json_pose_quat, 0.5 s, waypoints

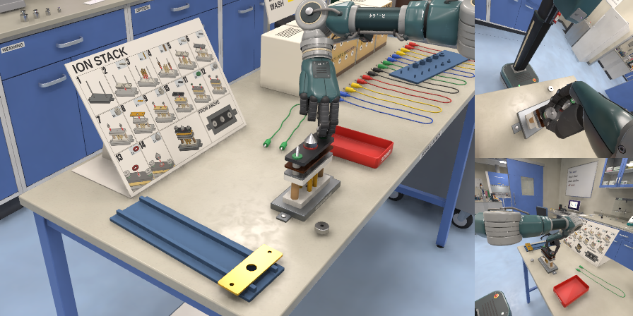R 438 -425 143, 2 1 -100, -47 88 0, 18, tips 16 28 124, 24 62 125, 6 61 125, -10 40 60, -21 40 54. Base. Camera 167 528 636, 38 -78 -50, -90 -44 0
{"arm": {"position": [0.438, -0.425, 0.143], "rotation": [0.009, -0.244, 0.970, 0.001], "gripper": 0.018, "thumb": [0.016, 0.028, 0.124], "index": [0.024, 0.062, 0.125], "middle": [0.006, 0.061, 0.125], "ring": [-0.010, 0.040, 0.060], "little": [-0.021, 0.040, 0.054]}, "base": [0.000, 0.000, 0.000]}

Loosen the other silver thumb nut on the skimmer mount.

{"arm": {"position": [0.438, -0.426, 0.142], "rotation": [0.005, -0.752, 0.659, -0.005], "gripper": 0.003, "thumb": [0.016, 0.056, 0.114], "index": [0.022, 0.047, 0.120], "middle": [0.006, 0.050, 0.120], "ring": [-0.010, 0.041, 0.057], "little": [-0.021, 0.041, 0.052]}}
